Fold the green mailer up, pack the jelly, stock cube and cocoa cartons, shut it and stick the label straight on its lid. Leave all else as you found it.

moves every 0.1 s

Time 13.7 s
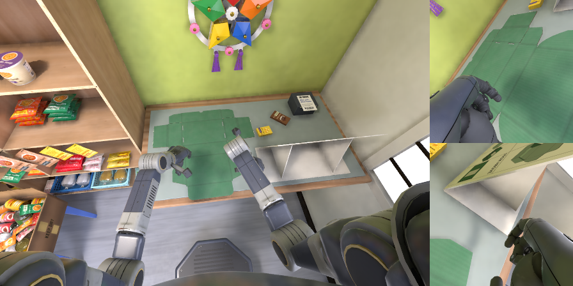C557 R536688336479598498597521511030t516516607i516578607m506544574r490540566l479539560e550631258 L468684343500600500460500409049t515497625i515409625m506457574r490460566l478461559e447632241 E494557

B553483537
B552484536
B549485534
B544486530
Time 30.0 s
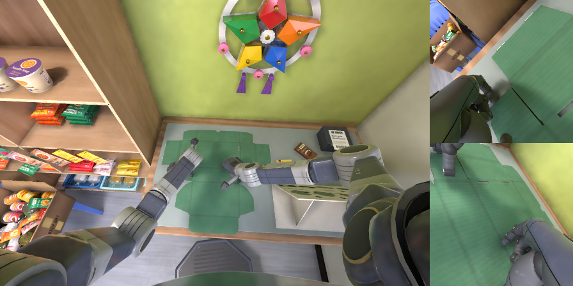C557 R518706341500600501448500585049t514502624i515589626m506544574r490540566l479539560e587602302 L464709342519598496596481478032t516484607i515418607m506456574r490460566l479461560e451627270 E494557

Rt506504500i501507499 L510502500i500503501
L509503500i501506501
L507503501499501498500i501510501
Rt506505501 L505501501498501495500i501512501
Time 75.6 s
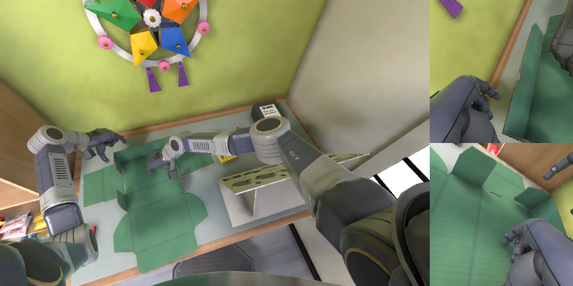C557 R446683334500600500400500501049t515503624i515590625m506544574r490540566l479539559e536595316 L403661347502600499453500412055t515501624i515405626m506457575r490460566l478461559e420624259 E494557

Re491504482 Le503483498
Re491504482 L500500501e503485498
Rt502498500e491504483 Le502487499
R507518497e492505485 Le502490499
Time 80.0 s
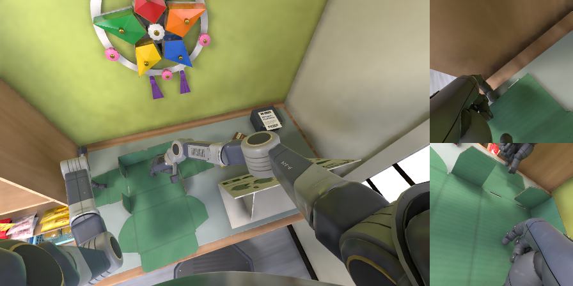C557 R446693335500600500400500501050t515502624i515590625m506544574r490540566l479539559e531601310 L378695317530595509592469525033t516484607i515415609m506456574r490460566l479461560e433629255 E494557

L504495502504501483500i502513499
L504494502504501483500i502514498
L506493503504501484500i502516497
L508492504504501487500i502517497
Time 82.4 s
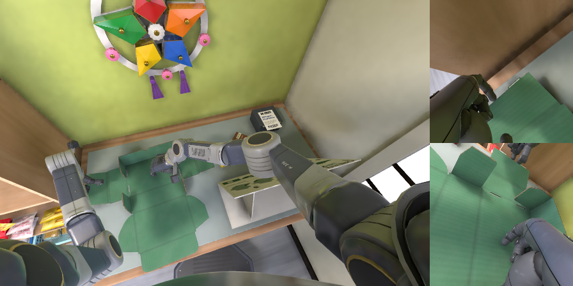C557 R447693335500600500400500501050t516502625i515590625m506544574r490540566l479539559e532601310 L380685319536593511590463524034t516484607i515414608m506456574r490460566l479461560e433629256 E494557

Ri500505499 L513496505500501495500i502515498
Li502515498
Ri500504501 Li502514499
Li501511500
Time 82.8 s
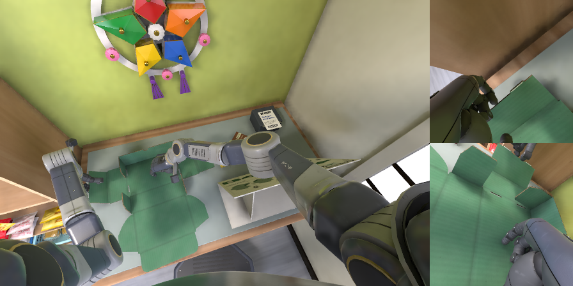C557 R447693335500600500400500501050t516503624i515591625m506544574r490540566l479539559e531601310 L381683319537592511589461524029t516484607i517424604m506456574r490460566l479461560e433629257 E494557

Li500508502
Li500504503
Rt503503501 Li499500505
Li499497506
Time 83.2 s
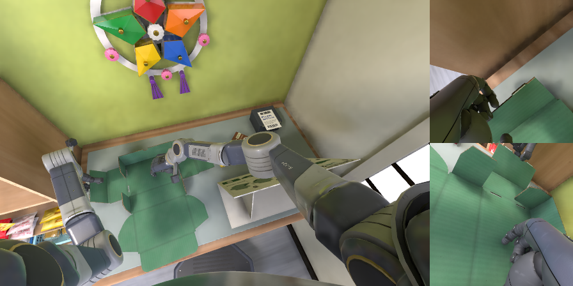C557 R446693335500600500400500501049t516503624i515591625m506544574r490540566l479539559e531601310 L381682319537592511589461524026t516484607i517430603m506456574r490460566l479461560e432629257 E494557

L502510502499501499500i498495507
L497512500498501502500i498494507
L494516498497502503500i498495505
Ri500503500 L493518497496502502500i499499502
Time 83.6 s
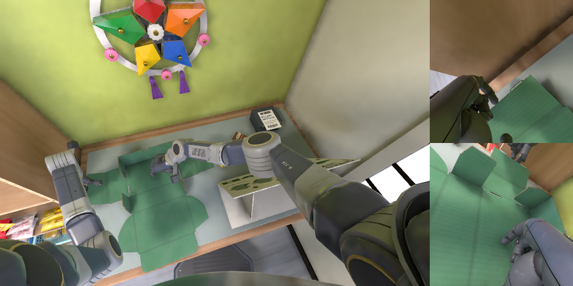C557 R446693335500600500400500501049t516503624i515591626m506544574r490540566l479539559e531601310 L378686317533594508591466523031t516484607i515420611m506456574r490460566l479461560e432629256 E494557

L493516498493502501500i500502500
L493514499490503500500i500502499
Rt502503501 L495514500488504498500i500502498
Ri499502500 L498514501488504496500i500500498
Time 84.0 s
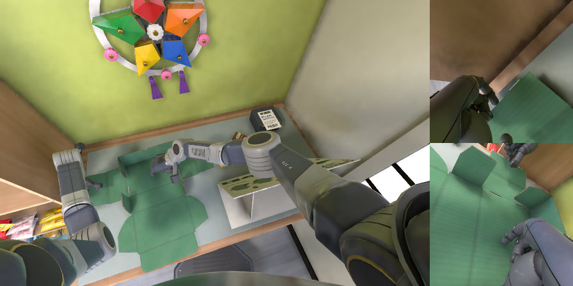C557 R446693335500600500400500501049t516504624i516591626m506544574r490540566l479539559e531601310 L376692316534594492592468524030t516484607i516422609m506456574r490460566l479461560e428627261 E494557

L499511502491504497500i500500498e486492513
L500507502494503497500
Ri499502499 L503503502494502497500
L507502504494501498500
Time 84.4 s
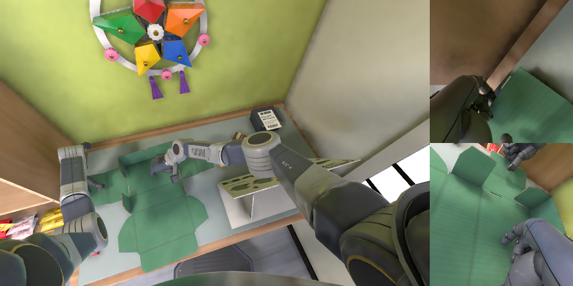C557 R446693335500600500400500501049t516503625i515591625m506544574r490540566l479539559e531601310 L377694316538591481591467524030t516484607i516422608m506456574r490460566l479461560e423624266 E494557

L509501506494502498500
L510499506493502496500
L508492505493503494500
L505485503494504491500
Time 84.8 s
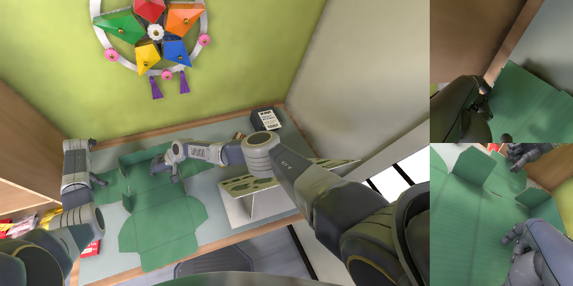C557 R446693335500600500400500501050t516503625i515591625m506544574r490540566l479539559e531601310 L381692317543585471590463523031t516484607i516420608m506456575r490460566l479461560e421621271 E494557

Ri498502500 L504485502500501492500
L503489502506497496500
L503493502510495499500i501504499
L502494502513493500500i501505498
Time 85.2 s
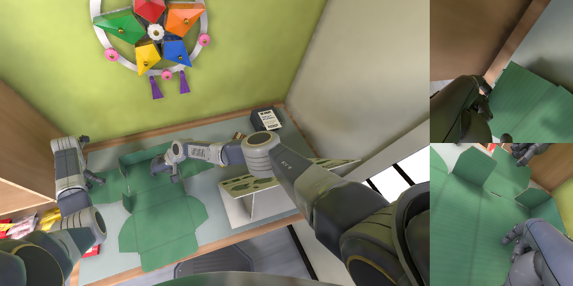C557 R446693335500600500400500501050t516502625i515591625m506544574r490540566l479539559e531601310 L382687318548586482587456523032t516484607i516418609m506457574r490460566l479461560e422622269 E494557

Ri499502501 L503495501513492500500i501506498m499499500
Rt503504500 L504495501511492501500i500505499
L507495503507494503500t500498500i500507499m500499500r500500499l500500499
L510495504502497506500t500495499i501510498m501500498r500500497l500500498
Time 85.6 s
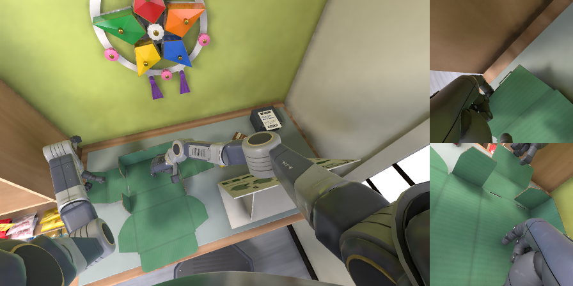C557 R446693335499600500400499501049t516503624i515591626m506544574r490540566l479539559e531601310 L384684319546589499586456525032t516483607i515416610m506457573r490460566l479461559e427626262 E494557

L513497505499498510500t501490499i502516496m501500497l501500497
L514499505497499514500t501487498i503520494m500500497r500500497
L512501505497499516500t501488498i503518494m500500497r500500497l501499497
L509503505497499517500t501492498m500500497r500500497
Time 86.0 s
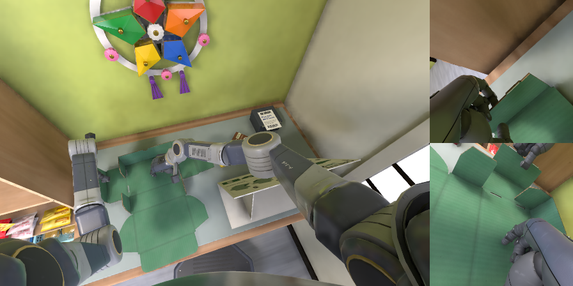C557 R446693335499600500400499501049t516503624i515591626m506544574r490540566l479539559e531601310 L388683321526597496593477528008t517469605i518434605m506457567r490460562l479460555e432628260 E494557

Ri500502500 L503504504498499516500t500497499i500505498m500500497r500500497l500500498
L497503502499498513500t500499500i500502500m500500497r500500497l500500498
L494503501499498510500t500501500i500500501m500499497l500500498
L494502501500498508500t500500499i500501500r500499497l500499498
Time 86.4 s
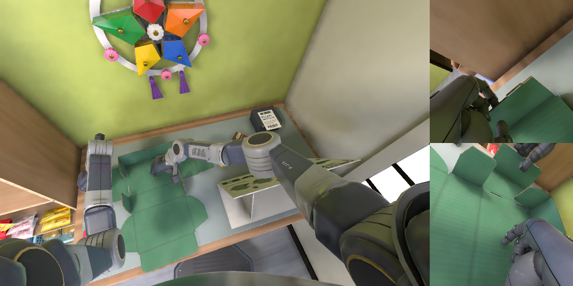C557 R446693335499600500400499501049t516503624i515591626m506544574r490540566l479539559e531601310 L386683321508600494595494531006t517467605i518436606m506456564r490460558l479460553e434629258 E494557

Ri499501499 L496502501t500501500m500499498l500499498
Rt502504501 L498502501501499502500t500498500i500503499m500499499
Lt501496499i501506498r500499499l500499499
L500500501t503484493i503515494r499498499
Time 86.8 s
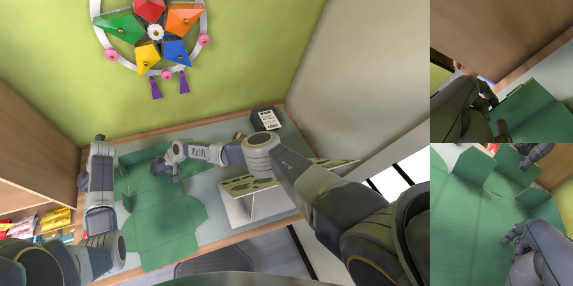C557 R446693335500600500400500501050t516503624i515591625m506544574r490540566l479539559e531601310 L385684321505600496595497532002t518464603i519440605m506455562r490459556l478459551e435629258 E494557

L501494502t502485493
Ri500500501 L503487503500500501500i501511496
L507480505500500502500t501490495i501511495r500499500
L510477506500501503500t502489494i502513494
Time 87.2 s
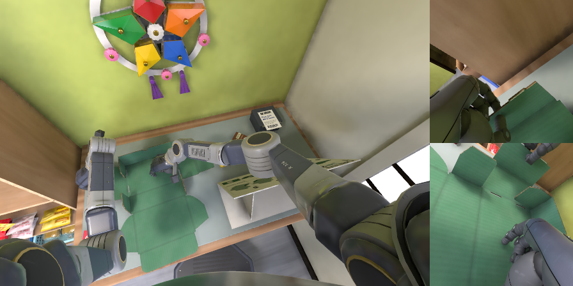C557 R446693335500600500400500501050t516503624i515591625m506544574r490540566l479539559e531601310 L388677321503600496595499532000t518459604i519444605m506455562r490457556l478458551e435629257 E494557

L515476507500501504500t502487493i503514493
Rt502505501 L520478509501500505500t502486491i503515491
L523482510503501506500t502485490i503515490
L526486511504502507500t502484490i503516490
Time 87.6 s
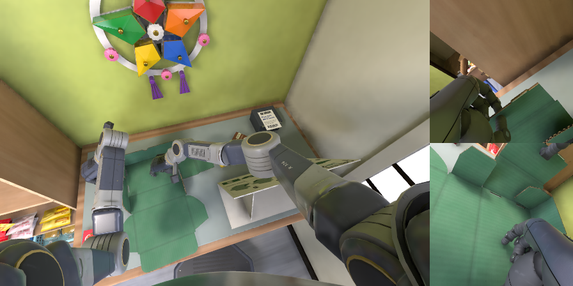C557 R446693335500600500400500501049t516503624i515591625m506544574r490540566l479539559e531601310 L397668325494600500595506531000t518459605i519445607m506455562r490457556l478458551e437630257 E494557

L526490511505503507500
L524495511505504507500
L521498510505504507500
L517499509504503505500
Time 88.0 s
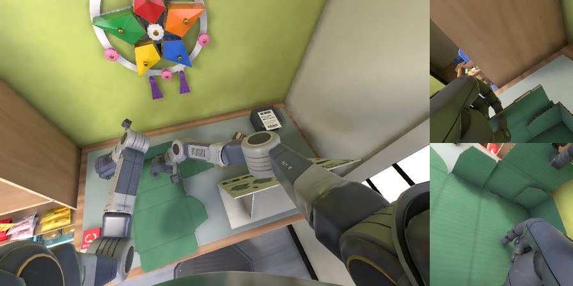C557 R446693335500600500400500501049t516503624i515591625m506544574r490540566l479539559e531601310 L407665329483598507595514527000t518459606i519445608m506455562r490457556l478458551e440630255 E494557

Ri499500500 L505500504
L491501499499499497500
L480502495496497493500
Ri499499501 L473504493494496490500t501486490i502514490e490498506
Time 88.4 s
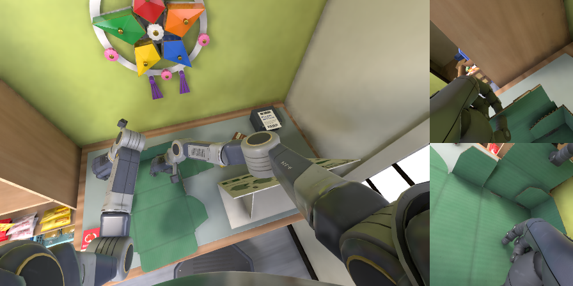C557 R446693335500600500400500501049t516503624i515591625m506544574r490540566l479539559e530601310 L402666327488599504595510529000t518459606i519445608m506455562r490457556l478458551e439630256 E494557

L474506493494497490500t501494496i501506496e489498506
L480507495496498492500t500501500i500499500
Ri500499500 L485507497497499494500t500502500i499498500
L487506497497499495500t500501500i500499500
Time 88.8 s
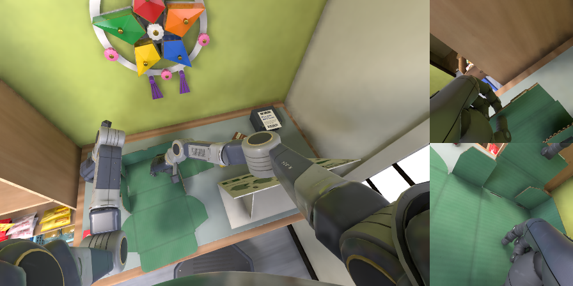C557 R446693335500600500400500501049t516503624i515591626m506544574r490540566l479539559e531601310 L395668324500600498595501531000t518460606i519443608m506455562r490457556l478458551e436629258 E494557

L488501497498501496500t500502500i500499500
L490494497500503498500t500503500i500498500
L493488498500504499500t499511501i498489500m500501504r500502503l500501503
L495485499500504500500t498519502i497482500m500501506r500503504
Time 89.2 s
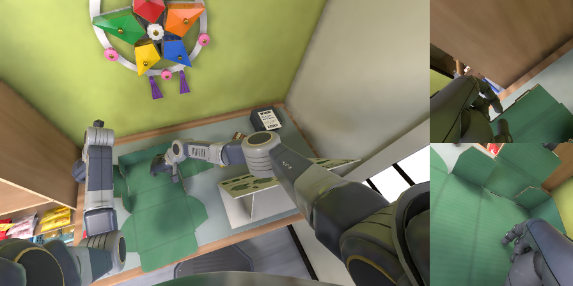C557 R446693335500600500400500501049t516503625i515591625m506544574r490540566l479539559e531601310 L391664323503600497596498527007t518468606i518436608m506456565r490458558l478459552e435629258 E494557

L497490500501503500500t497517502i497482500m500500506r500500505l501502506
L499497501t498511501m500500506r500500503l500501503
Lt498506500m500500506r500500502l500500503
Lr500500502l500500502
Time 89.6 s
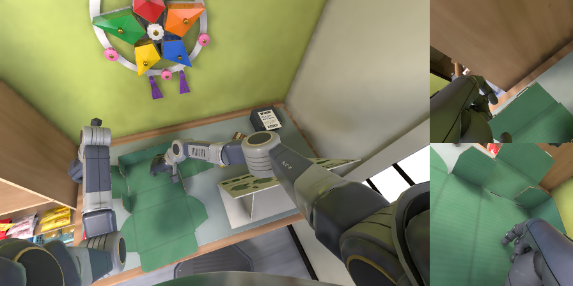C557 R446693335500600500400500501049t516503625i515591625m506544574r490540566l479539559e531601310 L391662323503600498597498525029t515483608i516421608m506456573r490459562l478460557e435630257 E494557

Rt503502501i500501500 Lt500502499r500500502
R505513496t502501501 Lm500500501r500500502
R505507496500501499500i499502500 Lr500500502l501500501
R504499496500502500500t502497500i500504500
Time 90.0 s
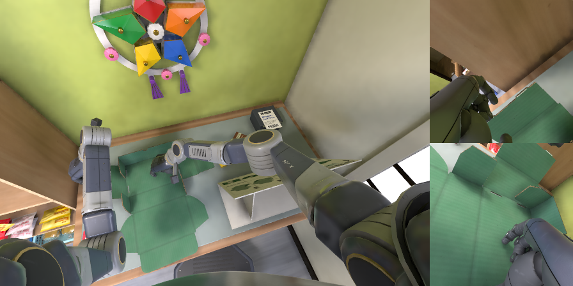C557 R448693334501600500400501502048t515505625i515593625m506544574r490540566l479539559e533600310 L391662322503600498597498525030t515484607i516421608m506456574r490459565l478460559e436629256 E494557

R504492497500503500500t503495500
R502485497t501494499i500504500 Lr500501501l500501501
R501481497t498496499i500501500
R501487498
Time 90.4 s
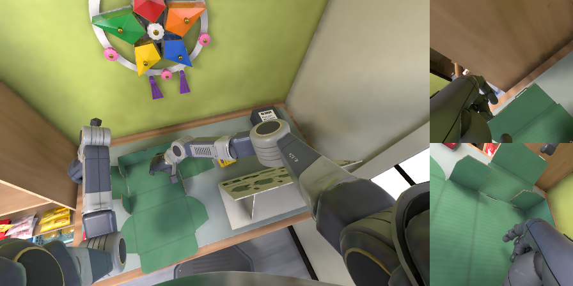C557 R448687332501600500400501504057t517498624i515597625m506544574r490540566l479539559e537596313 L391662322503600498597498525031t515484607i516421608m506456574r490460566l478461560e436630255 E494557

Rt498499500
R501499499
hold
hold
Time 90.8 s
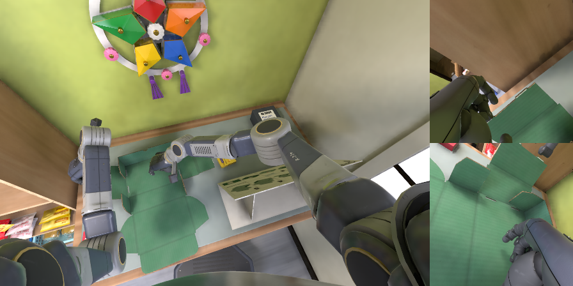C557 R448687332501600500400501504057t516498625i515596625m506544574r490540566l479539559e537595314 L391662322503600498597498525031t515484607i516421608m506456574r490460566l478461560e436629255 E494557

R502500499 L502500500
R504499500 L503500500 B500500502
R505499501500501500500 L505500502500501500500 B500501504
R506500501 L506500504 B499502505
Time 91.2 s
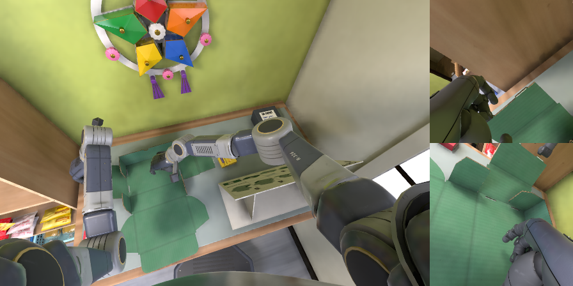C557 R449687333501600500400501505057t516498625i515596625m506544574r490540566l479539559e538595314 L392662323503600498597498524031t515484607i516421608m506456574r490460566l478461560e436629256 E494557

R508500501501502500500 L507500505500502500500 B499502506
R510500502 L508499505 B500502508
R511499503500502500500e507497503 L510499507500502500500 B500503510
R513499504499502500500e508497503 L512499509500503500500 B500503512
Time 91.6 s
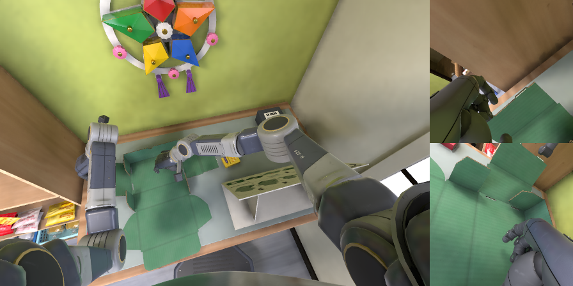C557 R453687335501600500400501508057t516498625i515596625m506544574r490540566l479539559e542594315 L396662326503600498598498521031t515484607i516421608m506456574r490460566l478461560e436629257 E494557

R514499504500503500500 L514500509500503500500 B500503513
R515500504500503500500 L515500509500502500500 B499504514
R517500504500503500500 L516499511500503500500 B499504515
R518499503500503500500 L517499511500503500500 B499504517
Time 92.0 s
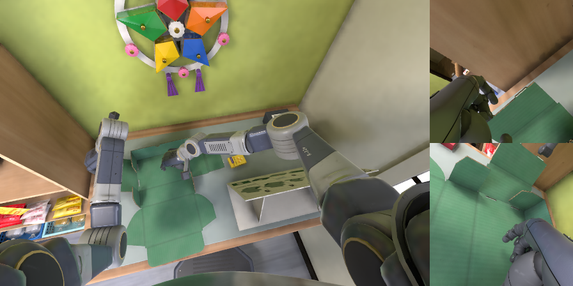C557 R460687337501600500401501513057t516498625i515596625m506544574r490540566l479539559e548593316 L402662331503600497598498517031t515484607i516421608m506456574r490460566l478461560e436628260 E494557

R519499505500504500500 L519499512501504500500 B500505518
R520500506500504500500 L520500513501504500500 B500506519
R521500505500504500500e516496503 L520500513500504500500 B499505520
R522499505500504500500e517494503 L521500513500504500500 B499505521
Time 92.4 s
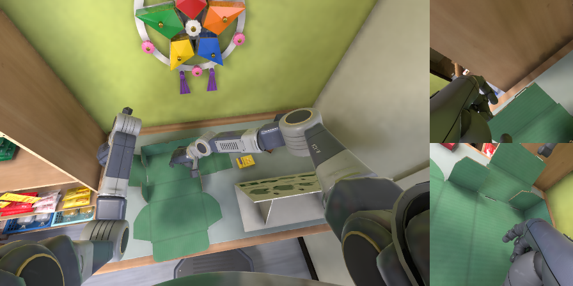C557 R469687340501600500402501519057t516498625i515596625m506544574r490540566l479539559e556591317 L411662337502600497599498511031t515484607i516421608m506456574r490460566l478461560e437627264 E494557

R524499504500504500500e518495501 L523499513500504500500 B499506521
R524499504500504500500 L524499513500504500500 B499506522
R524499504500504500500 L524499513500505500500 B499506523
R525499504500505500500 L525499513500505500500 B500506523
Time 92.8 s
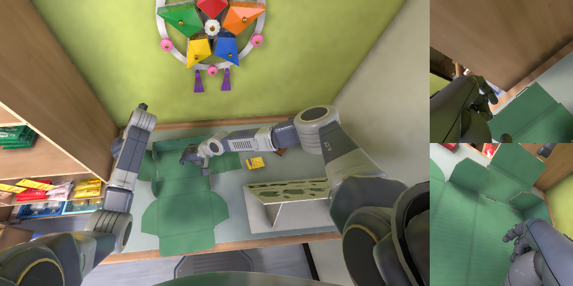C557 R479687342500600500403500525057t516498625i515596625m506544574r490540566l479539559e564589318 L421662343502600497600498504031t515484607i516421608m506456574r490460566l478461560e438626269 E494557

R526500503500505500500 L526499514500505500500 B500507523
R526500503500504500500 L527500513500505499500 B499507524
R526499502500504499500e517493499 L526500512501505499500 B499506524
R526499501500505499500e515491500 L526499511501504500500 B499506524
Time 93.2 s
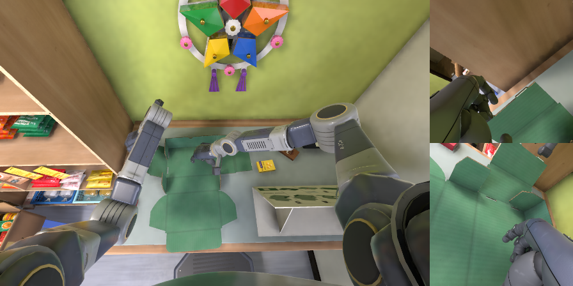C557 R491687344501600500405501532057t516498625i515596625m506544574r490540566l479539559e573587317 L433663349502600497600498497031t515484607i516421608m506456574r490460566l478461560e441624274 E494557

R526499501500505500500e518494497 L527499511500504500500 B499507524
R525500501500505500500 L528499511500505500500 B499507524
R525499501500505500500 L527499511500505500500 B499506524
R524499500500504500500 L526500510500505500500 B499506523
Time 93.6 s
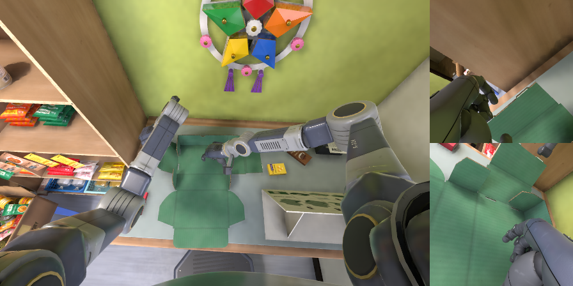C557 R502687345500600500408500539057t516498625i515596625m506544574r490540566l479539559e581584315 L445662355501600497600499490031t515484607i516421608m506456574r490460566l478461560e444621280 E494557

R524499499500504500500 L526500508501505499500e507492513 B499506523
R524499498500504500500e514494496 L526499507501504499500 B499506522
R523499499500504499500e513494496 L524499507500504500500 B500506521
R521499498500504499500e514497494 L523499507500504500500 B500506520
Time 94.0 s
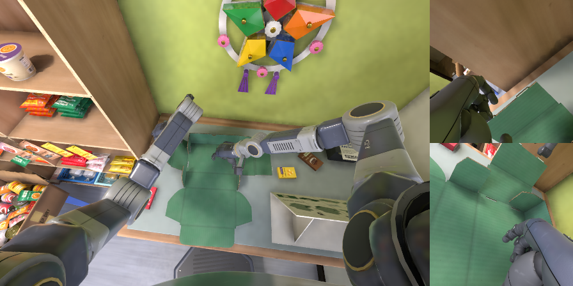C557 R512687346501600500410501545057t516498625i515596625m506544574r490540566l479539559e587581313 L456662359501600497599498484031t515484607i516421608m506456574r490460566l478461560e448618285 E494557

R520500498500504500500e513499493 L522499507500504500500 B499505520
R519500497500504500500e512499493 L522500505500504499500 B499505519
R519499497500504500500e513498492 L521499504500504499500 B499505518
R517499497500503500500e512499492 L519499503500503500500 B500504516
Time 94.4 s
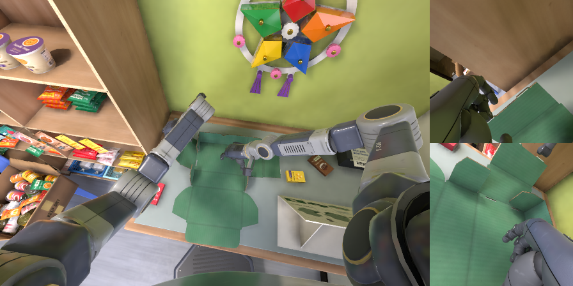C557 R521687345501600500413501550057t516498625i515596625m506544574r490540566l479539559e593580310 L465663361501600496598498478031t515484607i516421608m506456574r490460566l478461560e452615288 E494557

R515499497500503500500e510500493 L517499503501503500500 B500504515
R514499497500503500500e510500493 L516500503500503500500 B500504514
R512499497500502500500e509501493 L514500503500502500500 B499504513
R510499497500502499500e508501493 L512499502500502500500 B499503511
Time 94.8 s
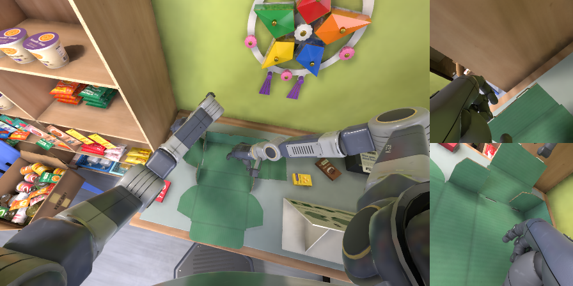C557 R528687344500600500415500553057t516498625i515596625m506544574r490540566l479539559e597579307 L473663363501600497597498474031t515484607i516421608m506456574r490460566l478461560e456612291 E494557

R509499496500502499500e507502493 L511499500500502499500 B500502510
R507499496500502500500e506502494 L509498500 B500502508
R506499498e504502496 L507499501500501500500 B500502506
R504499498500501500500e503501497 L505500500 B500501505
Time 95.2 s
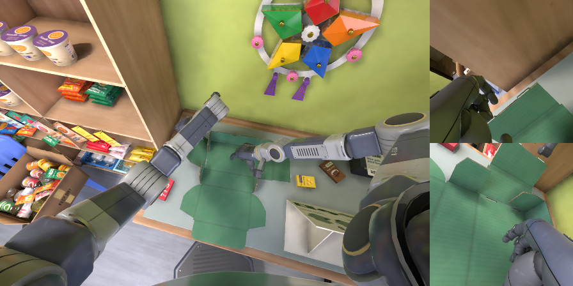C557 R531687344501600500417501555057t516498625i515596625m506544574r490540566l479539559e600579305 L477662364501600496596498472031t515484607i516421608m506456574r490460566l478461560e459611292 E494557

R502499498e503500497 L503499499501501500500 B500501504
Re501502498 L501499499
R499499498
hold
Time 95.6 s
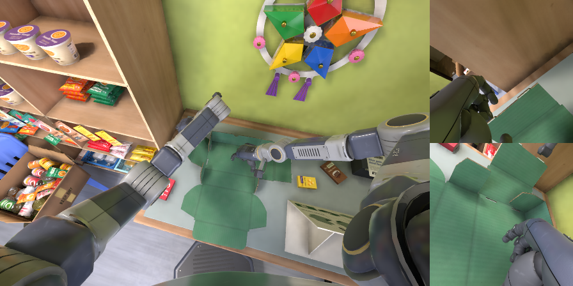C557 R532687344501600500417501555057t516498625i515596625m506544574r490540566l479539559e600580304 L477663364501600497596498472031t515484607i516421608m506456574r490460566l478461560e459611292 E494557

hold
hold
R502495502500502500500e503501497 L502500498500506500500
R505490507499504500500t499501500i500498500e506501494 L506502497500513500500t500502502i500499502
R509486511499506500500t499500500i500499500e509501491 L511504495501521500500
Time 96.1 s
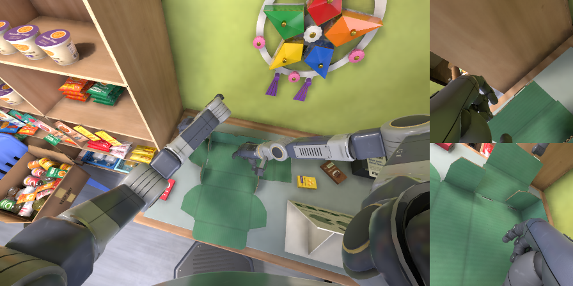C557 R533685346500600499418501558057t515498625i515596625m506544574r490540566l479539559e602579303 L479663363501600497593498463031t515485607i516421608m506456574r490460566l478461560e458612290 E494557

R512485514498508499500i500499500e509501490 L515505495501528499500t499503504i499497505
R514482517498510499500t500501500e510503488 L518507494500532499500
R516481520498510499500t501500500e508500491 L519509494501534499500t500503504i500497505
R519481523497511499500t500505501i500494501m500500499r500500499e505494497 L519510493501535499500t500503504i500497504
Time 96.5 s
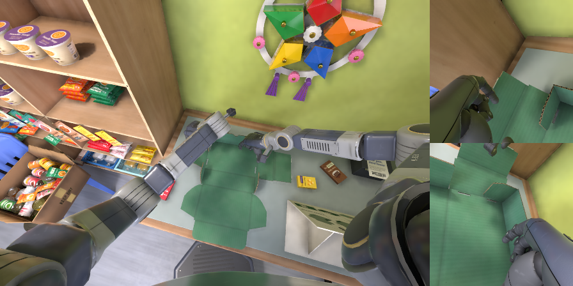C557 R540678354501600496427504568056t515499625i515595625m506544574r490540566l479539559e606579298 L487666362500600497566498425036t515488612i515417614m506456574r490460566l478461560e452619283 E494557

R520481525497512500500t500502500i500498500m500499500r499500500e502490502 L520511494501535499500t500503505i500497505
R520484526498512500500t500506501i501494501m500500499r500500499 L520513494501534499500t500502506i500497505
R521487527498512499500t500500499i500501499m500500501r500500501 L520515493501534499500t500502504i500498504
R522490527497512499500t500503500i500496500m500501500r500500499 L520517493501535499500t501504506i500497505
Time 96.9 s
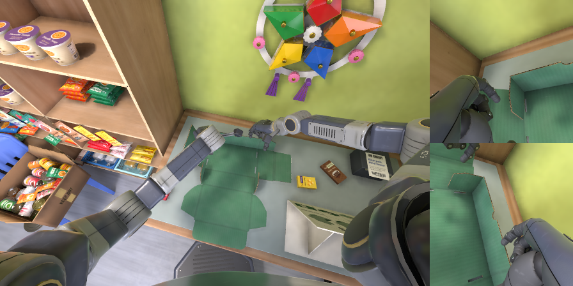C557 R549672365500600491441507580048t515503625i515589626m506543574r490540566l479539559e607576299 L496673359500600498518498402042t515492619i515413621m506456574r490460566l478461560e446623276 E494557

R522492527497512499500t500512500i500488500m500500497r500500497l500500498 L520519494501535499500
R522497527497513499500t500500499i500501500m500500501r499500500l500500501 L518522494501534499500t498503504i500498503
R522501527498513499500t500496499m500500501r500500501l500500501e488504512 L517524494501533499500t500502502
R520507524498512499500e486507511 L514522495501527499500
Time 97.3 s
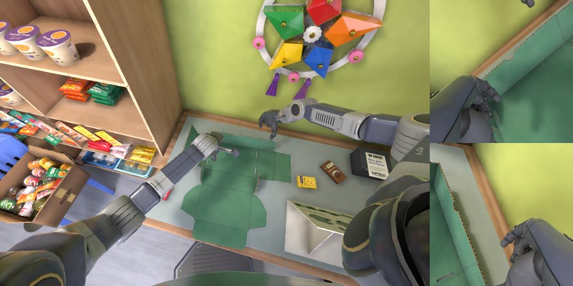C557 R559670378499599486458512590046t515505624i515588626m506544574r490540566l478539560e603577303 L505682357500600500466500406048t514496624i515409625m506456574r490460566l478461560e443624274 E494557

R517510521498510499500e484511510 L509518498500520499500t502501500
R513512516498508499500 L504517498500512499500t500501500
R510512512499506499500 L501518498
R506511507500504500500 L500517498500501500500t499500500
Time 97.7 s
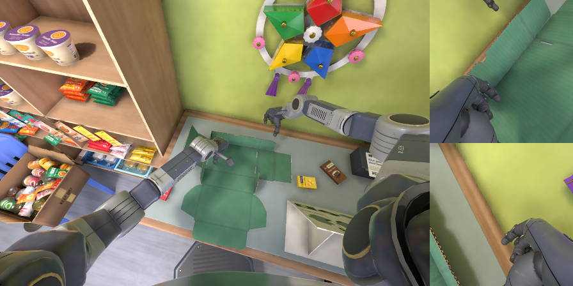C557 R566676386498599483470516594049t515503624i515590626m506544574r490540566l478539560e597582306 L508691356500600500448500415050t515497624i515410625m506456574r490460566l478461560e443622277 E494557

R503512502501503500500 L499514499
R501520498501501500500 L499512499
R499526494 L498514497
R498520488500497501500 L497515497i501497500
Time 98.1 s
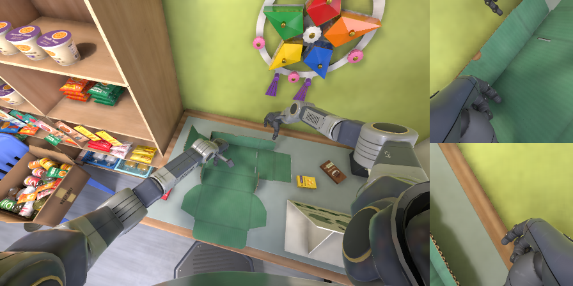C557 R567684386497599484472515595049t515503624i515590626m506544574r490540566l478539560e593590307 L509693358501600501448501415051t514500624i514412625m506456574r490460566l478461560e444622280 E494557

R497509484499494502500 Lt501496501
R494501479499491503500e515500489 Li501495501
R490496476499489503500 Lt501494501i501494501
R485492477499488504500 Li501493500
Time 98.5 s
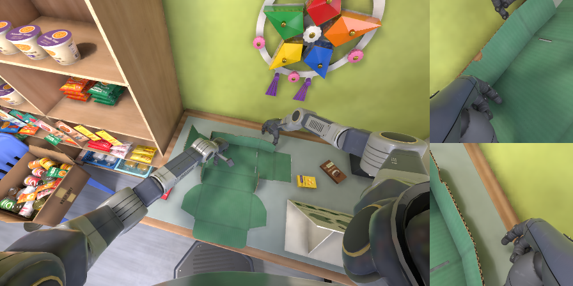C557 R564686378496598482459514590049t515503624i515590626m506544574r490540566l478539560e598590302 L509693359501600502448502415051t515501624i515414626m506456574r490460566l478461560e444622280 E494557

R479490480500488505500 Lt500493501i500491500
R474490485503488506500 Lt500492501i500491499
R473489490505489505500 Li501490499
R476491493506492503500t502500501 Li500499500
